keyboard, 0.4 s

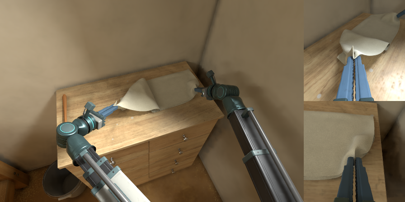R 248 692 616, -24 69 68, 95 0 33, 4. L -159 627 450, 48 42 77, 85 0 -53, 3. Camera 1624, 1 79 61, 100 -1 0

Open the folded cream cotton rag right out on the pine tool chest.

R> r1 i1 x4
